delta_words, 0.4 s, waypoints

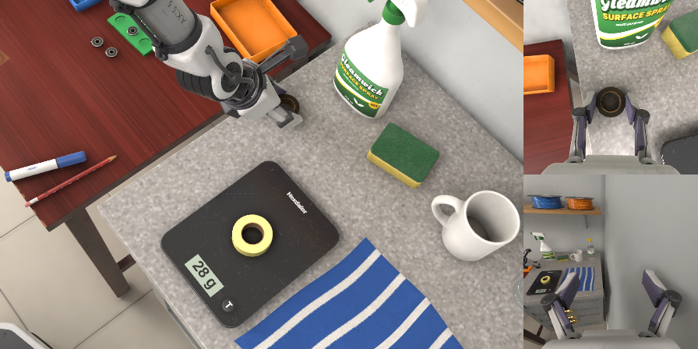R 9 375 -303, 84 21 50, 53 -9 -84, 96. L 99 809 481, 54 80 25, 43 0 -90, 47. Camera 829, 7 91 40, 100 -8 0

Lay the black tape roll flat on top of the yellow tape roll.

R away 1 L left 6 up 58 near 24 cw 1 close 10
